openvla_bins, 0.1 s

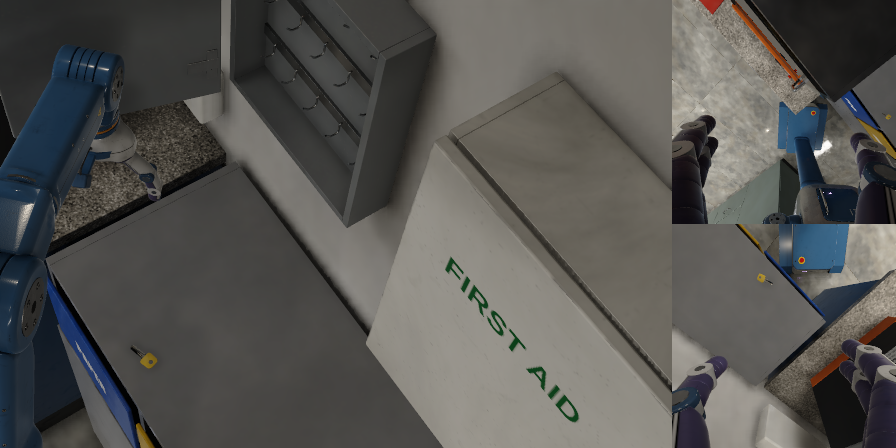R -317 -56 1352, -11 50 86, -99 -16 -3, 112, tips 0 -65 146, 12 64 147, -12 64 147. L -744 -225 1223, -11 50 86, 98 20 1, 126, tips 0 75 145, 12 -74 147, -12 -74 147. Camera 1502, 11 -50 -86

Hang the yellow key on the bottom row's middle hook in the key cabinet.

130 140 137 129 122 117 199 128 131 128 128 123 128 128 123 128 128 128 128 128 128 128 255 128 128 128 128 128 128 128 128 128
